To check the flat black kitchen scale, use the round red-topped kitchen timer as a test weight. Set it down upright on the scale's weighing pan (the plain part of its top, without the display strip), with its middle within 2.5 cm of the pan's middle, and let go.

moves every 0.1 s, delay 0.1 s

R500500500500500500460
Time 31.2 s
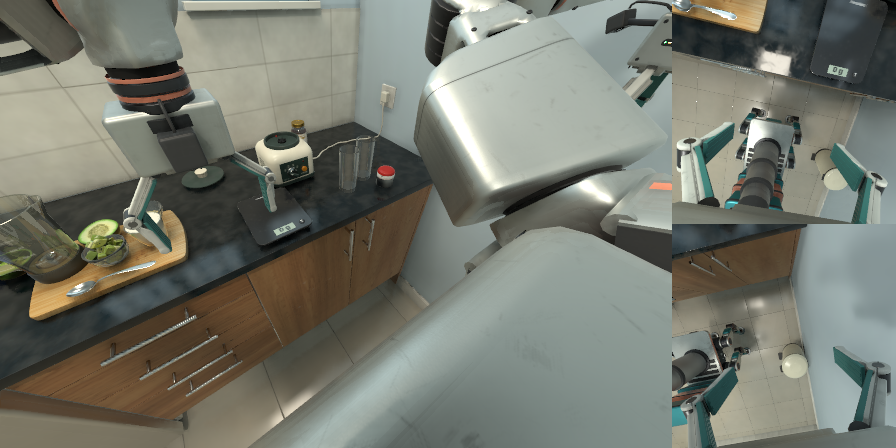C545 R624547354500600500584500554144e542504352 L454562313500600500584500554144e387511263

R495503505501498501460
R488509512502496503460
R478516524504493506460
R468523534505490508484
R462527541507488510500
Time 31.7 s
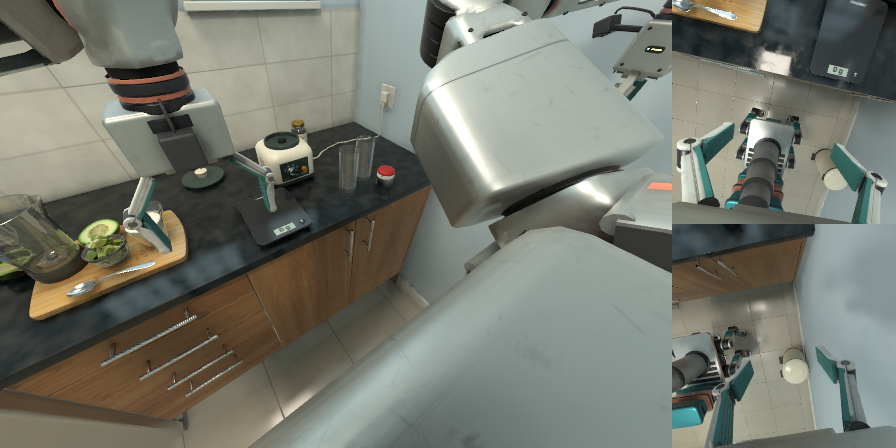C545 R620550359496600502581502558094e541504352 L454562313500600500584500554144e387511263

R458529545507487511500
R457529546508486511500
R456529548508486511500
R456530548508486511500
R455530548508486512500
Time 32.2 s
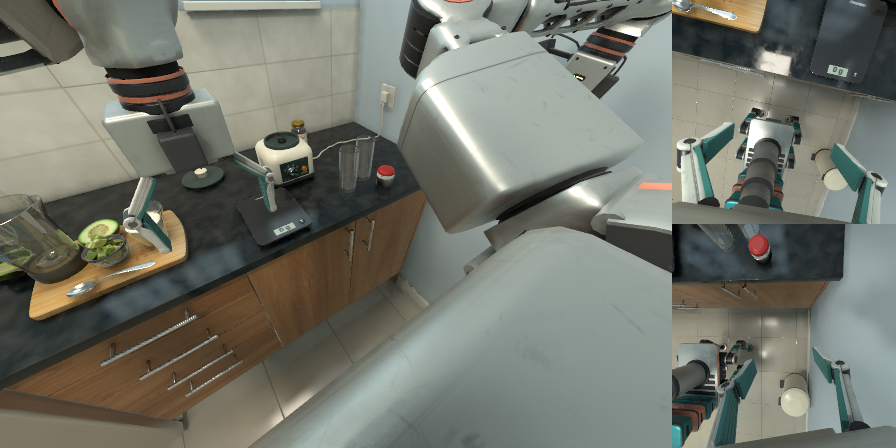C545 R603561376481598510569506572092e534507352 L454562313500600500584500554144e387511263

R456530547508486512500
R457530547508486512500
R458530547508486511500
R457530547509486511500
R457531546509486511500
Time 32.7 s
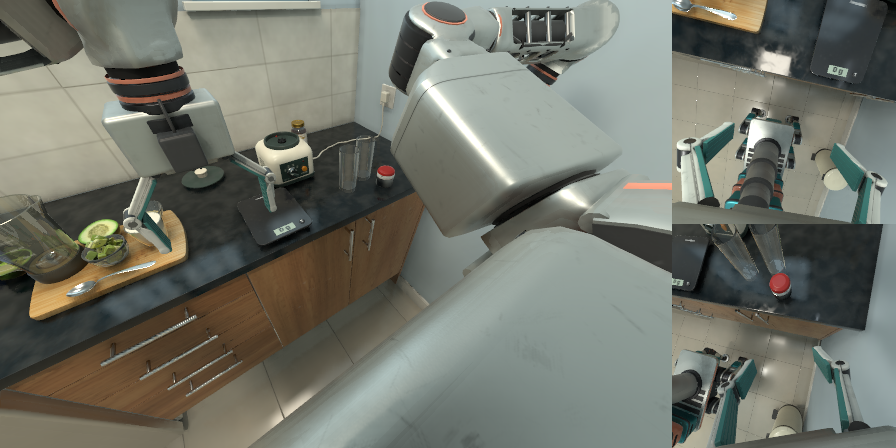C545 R586573396464592514552508585092e532513354 L454562313500600500584500554144e387511263

R456531545509486512500
R456532543508486512500
R456534542508487512500
R458535538508488511500
R461533533508489510500
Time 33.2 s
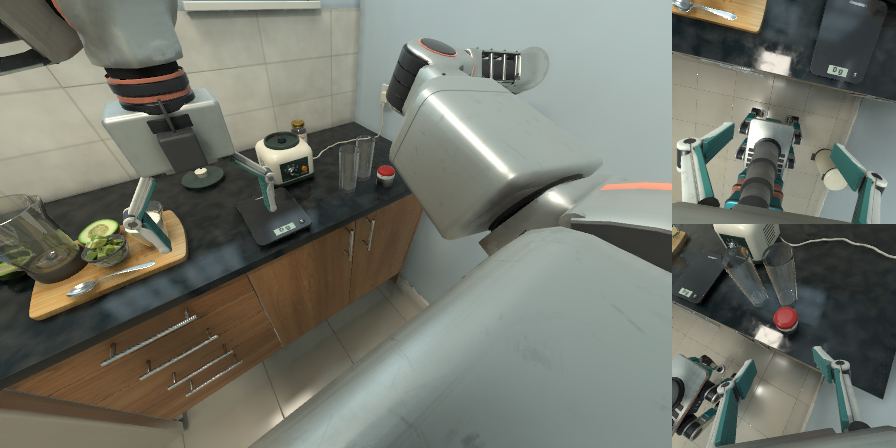C545 R569586413447584514533505594092e533523357 L454562313500600500584500554144e387511263

R466529527507490508500
R473524520506492507500
R481517513504495505500
R490510507
hold
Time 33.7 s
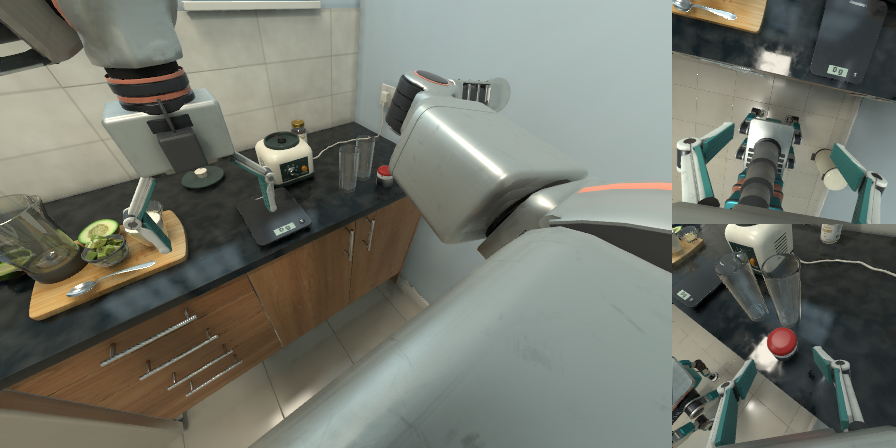C545 R558596424437577512519501598092e538534360 L457562312500600500583500556144e391511261

hold
hold
R494507500
R487515500
R479524502
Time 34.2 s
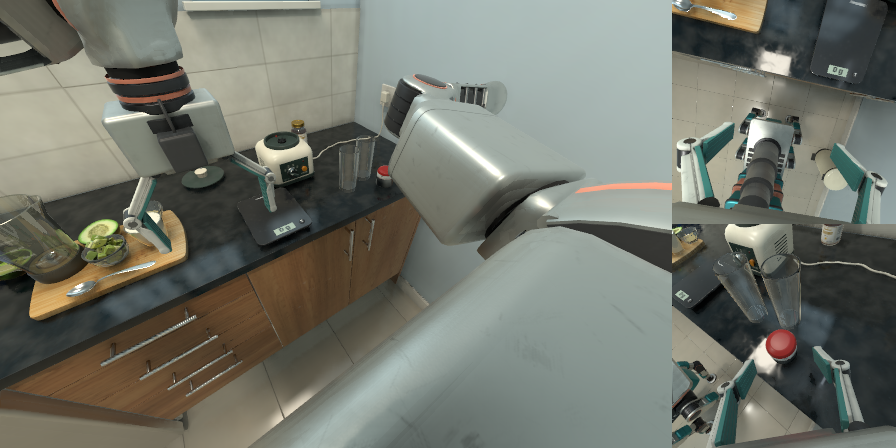C545 R557598424437576512519500598092e537535360 L457562312500600500583500556144e391511261

R474530504
R474531504
R477528504
R482522502
R487516502
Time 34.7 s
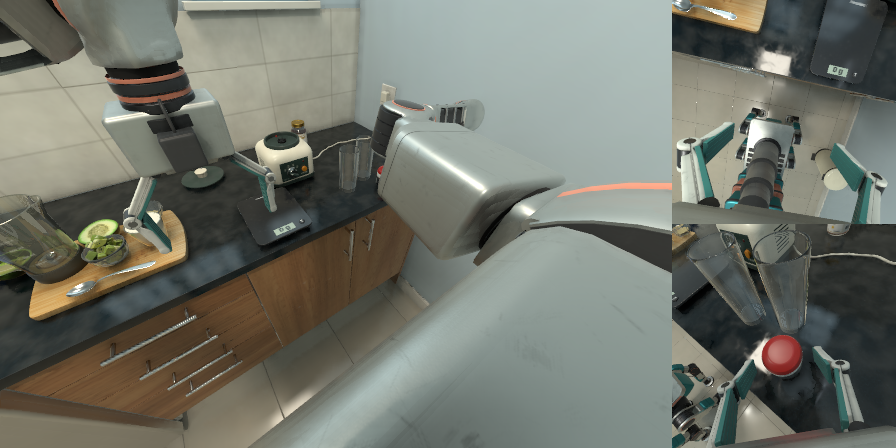C545 R548609425437576512519500598092e531544358 L457562312500600500583500556144e391511261

R492510501
hold
hold
hold
hold
R500500500500500500460
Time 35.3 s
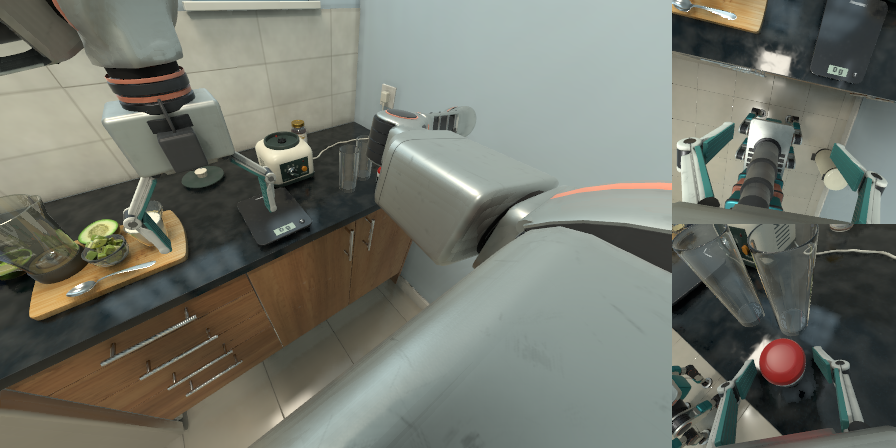C545 R544612425437576514521500598092e527548357 L454562313500600500584500554144e387511263

R500500500500500500460
R500500500500500500460
R500500500500500500460
R500500500500500500460
R500500500500500500490
R500495497500498500490
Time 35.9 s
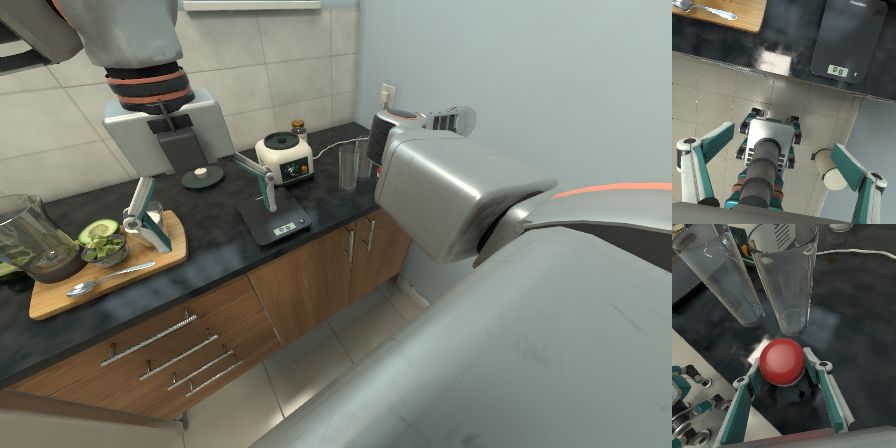C545 R544612425437576514521500598061e527548357 L454562313500600500584500554144e387511263

R500486493500494500490
R499471486500489500500
R497456479500483500500
R494444474500479500500
R491437471500476500500
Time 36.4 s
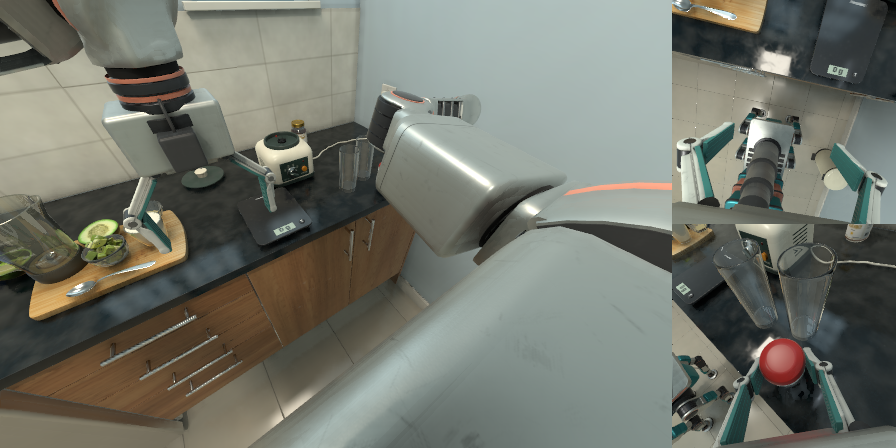C545 R544603421436576505507499600061e529540358 L457562312500600500583500556144e391511261

R486433471499474500500
R480432471499473500500
R473433472499472500500
R465437474500472500500
R456443476500472500500
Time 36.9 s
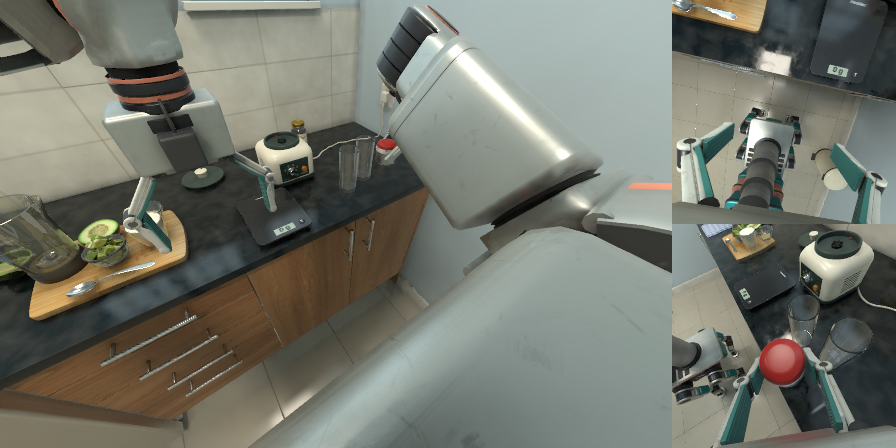C545 R537578410438576483473500596061e531515354 L457562312500600500583500556144e391511261

R447452478500473500500
R439464480500473500500
R433477483500473500500
R429490485500473500500
R427503487499474501500
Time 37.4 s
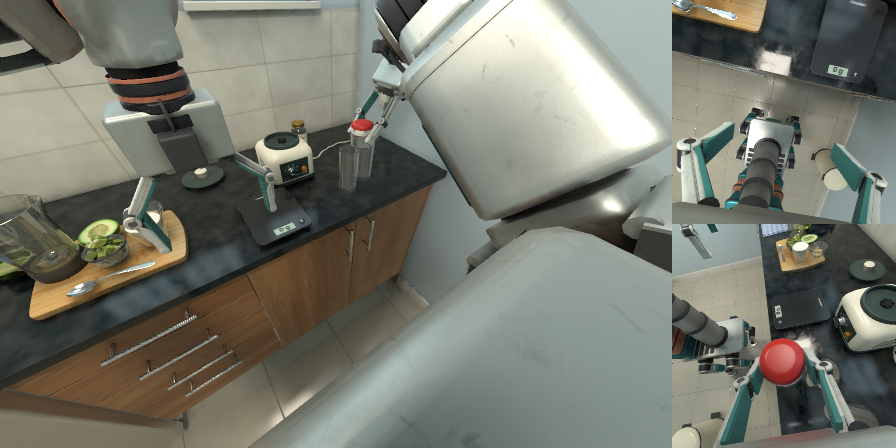C545 R514563401448577463442500581061e525501346 L454562313500600500584500554144e387511263

R428514488500475501500
R430523489500477501500
R432530490500482501500
R435535489500489501500
R436540488
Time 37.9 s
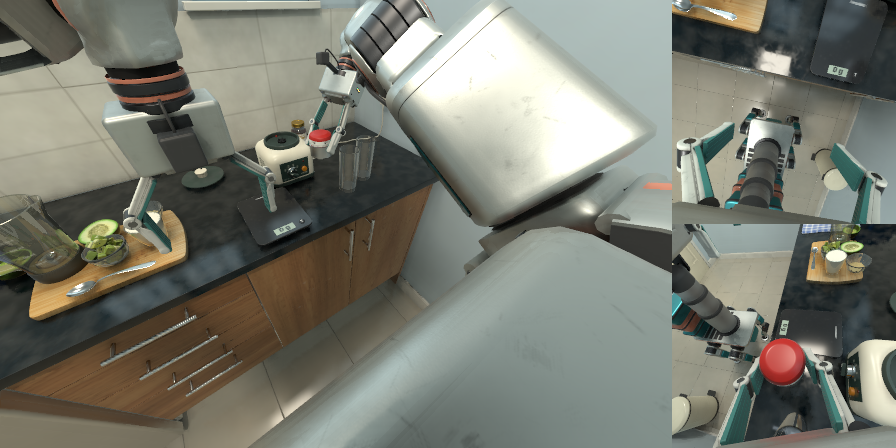C545 R486570397463577448419501559061e518511347 L454562313500600500584500554144e387511263

R438543488
R440547486
R442549485
R447549483
R453545482
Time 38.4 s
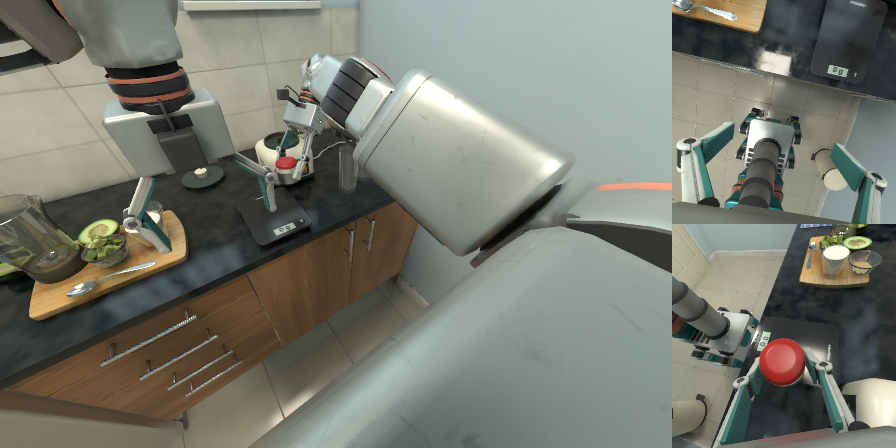C545 R462587392464576446417501556061e507528346 L454562313500600500584500554144e387511263

R461539483
R470532485e485515490
R480523489
R489513493
hold
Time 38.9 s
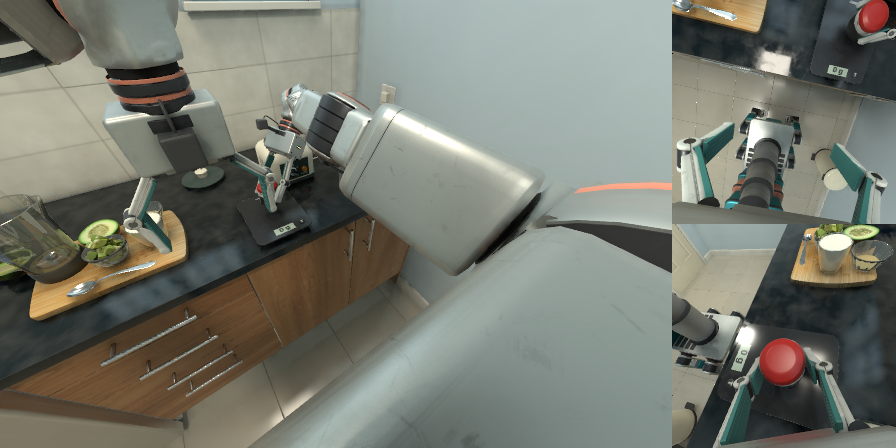C545 R449601386464576447417500556061e500538342 L454562313500600500584500554144e387511263

R498501499
hold
hold
R500508501
R501516501
R501520500
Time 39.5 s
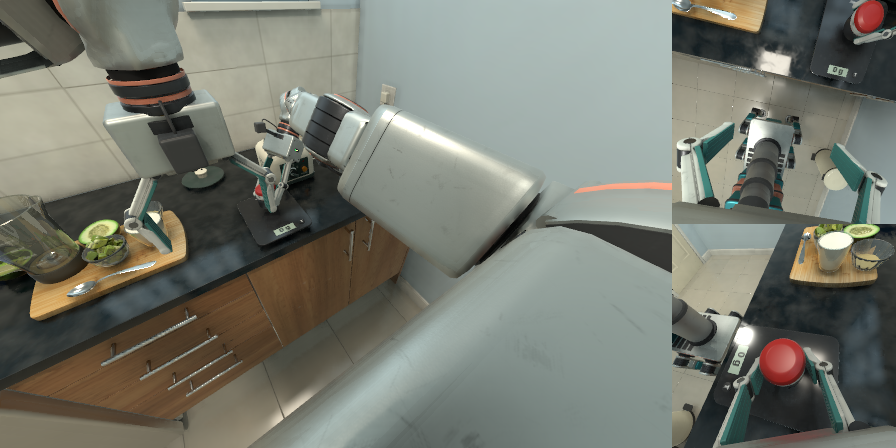C545 R448602385463576447418500557061e499538341 L454562313500600500584500554144e387511263

R501516500
R500510500
R500504500
hold
hold
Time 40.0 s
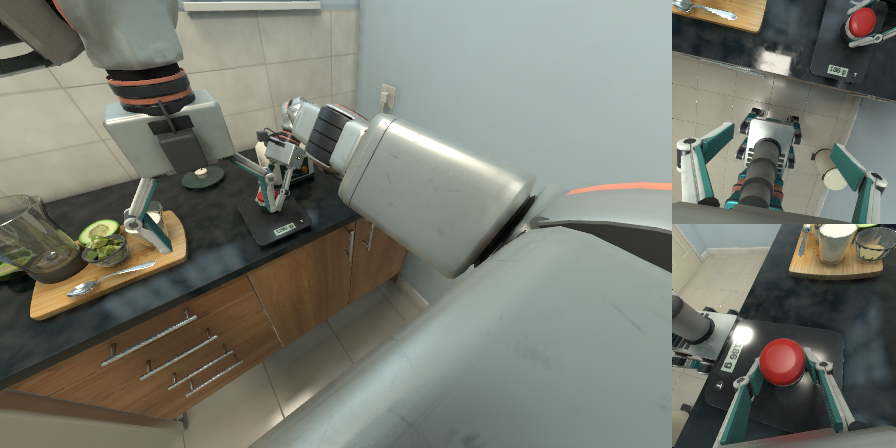C545 R448608385463576447418500557061e500542342 L454562313500600500584500554144e387511263

R500500500
hold
hold
hold
hold
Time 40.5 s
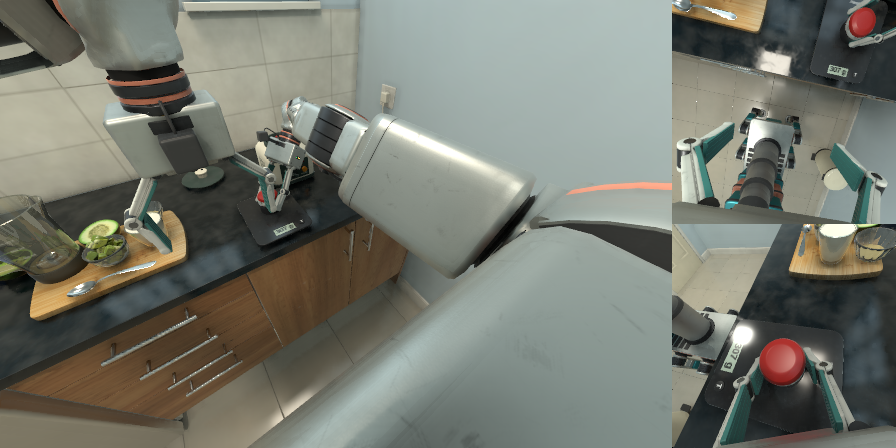C545 R448608385463576447418500557061e500542342 L454562313500600500584500554144e387511263

hold
hold
hold
R500500500500500500534
hold
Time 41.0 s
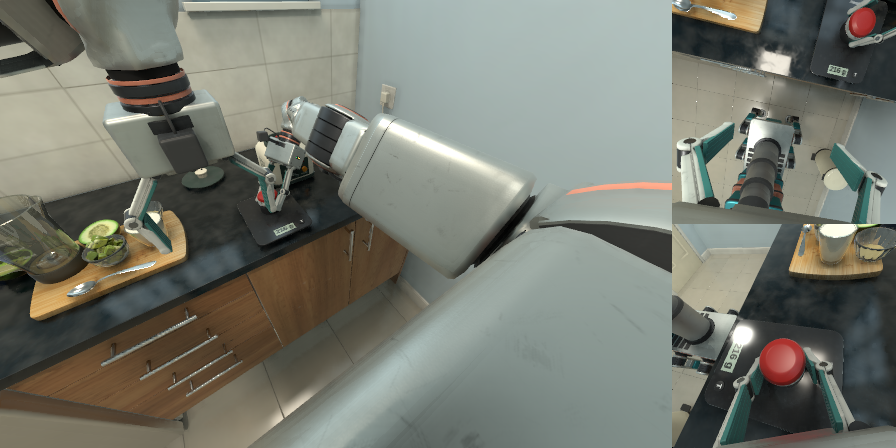C545 R448608385463576447418500557061e500542342 L454562313500600500584500554144e387511263

hold
hold
hold
hold
hold
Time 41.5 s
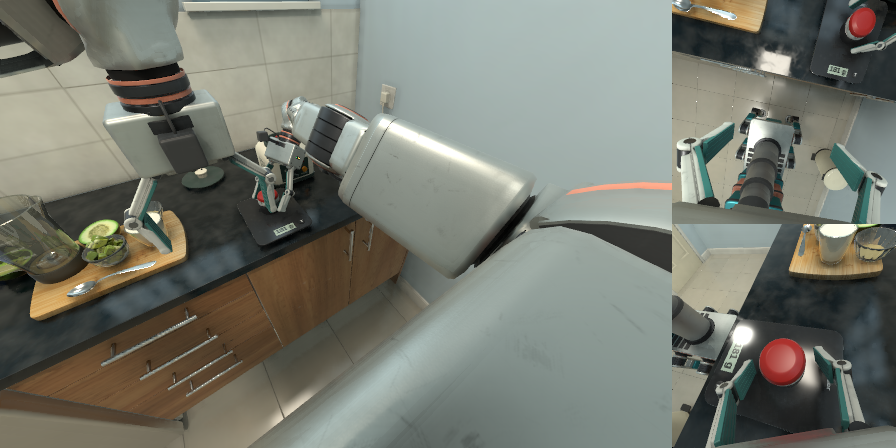C545 R448608385463576447418500557095e500542342 L454562313500600500584500554144e387511263

R502494501
R504486503500500500540
R509473506500500500540
R514460509500500500540
R518452511500500500540
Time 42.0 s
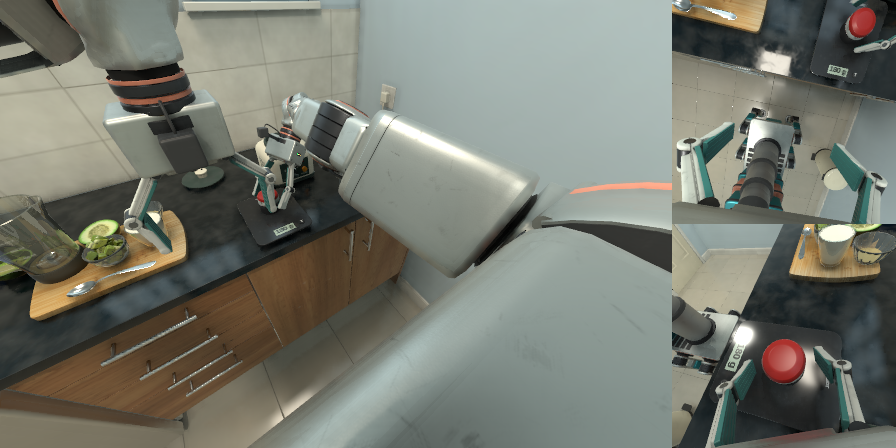C545 R449604386463576447418500557099e500539342 L454562313500600500584500554144e387511263

R521447513500500500524
R520450512
R518457512
R513469508
R508482505
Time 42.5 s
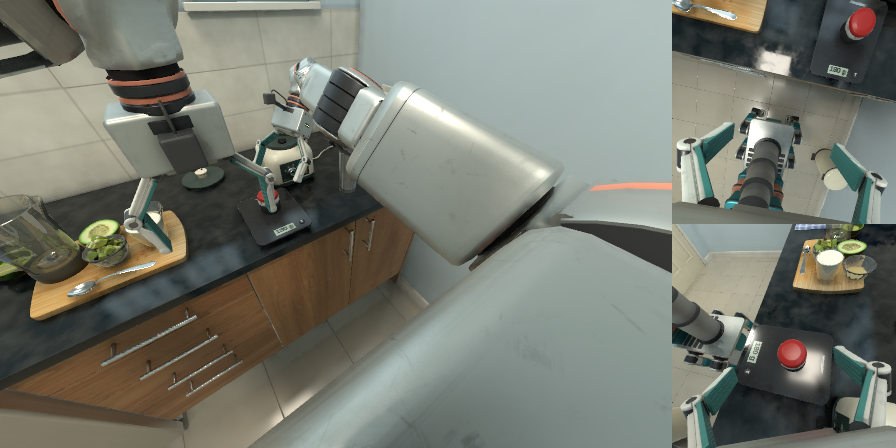C545 R456585391463577447418500557144e504530344 L454562313500600500584500554144e387511263

hold
hold
hold
hold
hold
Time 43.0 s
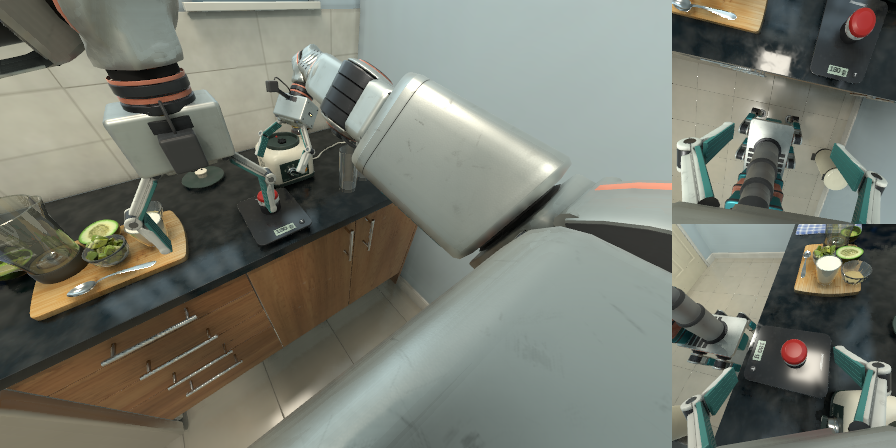C545 R458581392463576447418500557144e507528346 L454562313500600500584500554144e387511263

hold
hold
hold
hold
hold
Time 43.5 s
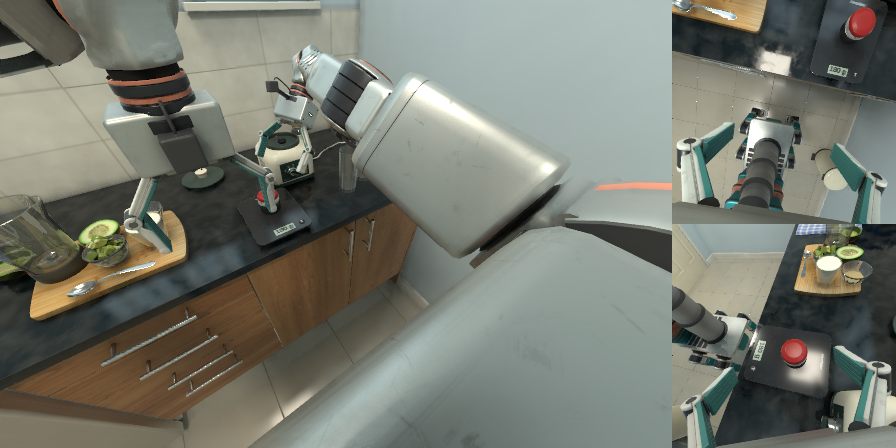C545 R458581392463576447418500557144e507528346 L454562313500600500584500554144e387511263

hold
hold
hold
hold
hold
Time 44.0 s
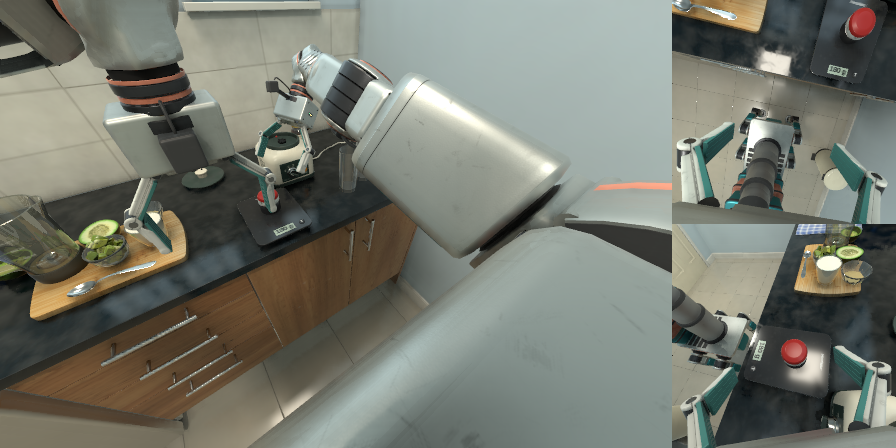C545 R458581392463576447418500557144e507528346 L454562313500600500584500554144e387511263

done
